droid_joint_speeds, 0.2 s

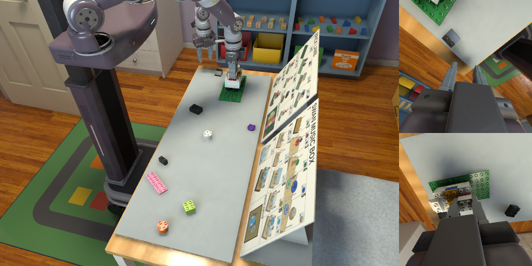R joints -41 70 20 49 -1 40 41, 448 150 106, 1 0 -100, 2 -100 1, 31. L joints 21 37 54 98 -1 -9 -75, 288 275 85, 0 -1 -100, -82 -57 1, 40. Torso joints 824. Base. Camera 674 -967 873, -24 67 -70, 96 28 -6

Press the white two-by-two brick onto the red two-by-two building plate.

[0.00, 0.14, -0.06, -0.11, 0.00, 0.04, 0.00, 0.78, 0.00, 0.01, -0.01, -0.01, -0.01, 0.01, 0.00, 0.58, 0.000, 0.000, 0.000, 0.00]
